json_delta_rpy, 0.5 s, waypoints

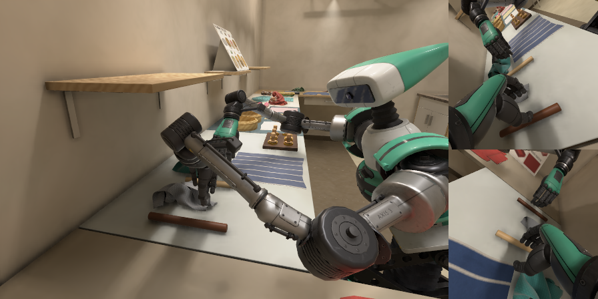R 593 -12 91, -1 -1 -100, 10 100 -1, 44, tips 15 18 125, 21 76 125, 4 76 125, -12 77 122, -28 78 109. L 594 248 87, 0 -1 -100, -3 100 -1, 44, tips 15 -17 125, 21 -77 125, 4 -76 125, -13 -76 122, -27 -78 109. Base. Camera 410 784 406, 24 -91 -33, -97 -25 0

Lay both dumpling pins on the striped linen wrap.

{"right": {"position": {"x": 33.1, "y": 50.0, "z": -33.9}, "rotation": {"roll": 0.2, "pitch": -0.7, "yaw": 4.8}, "thumb": {"thumb_x": -0.3, "thumb_y": -0.5, "thumb_z": 0.0}, "index": {"index_x": 0.0, "index_y": -0.2, "index_z": 0.0}, "middle": {"middle_x": 0.0, "middle_y": 0.6, "middle_z": 0.1}, "ring": {"ring_x": 0.0, "ring_y": -0.2, "ring_z": 0.0}, "little": {"little_x": 0.1, "little_y": -0.1, "little_z": 0.0}}, "left": {"position": {"x": 41.4, "y": 23.2, "z": -31.7}, "rotation": {"roll": 0.3, "pitch": 0.0, "yaw": -2.0}, "thumb": {"thumb_x": 0.1, "thumb_y": 0.2, "thumb_z": 0.0}, "index": {"index_x": 0.0, "index_y": -0.1, "index_z": 0.0}, "ring": {"ring_x": 0.0, "ring_y": 0.0, "ring_z": 0.1}, "little": {"little_x": -0.3, "little_y": 0.6, "little_z": -0.2}}, "base": {"forward": 0.0, "left": 0.2, "turn_left": 0.0}}
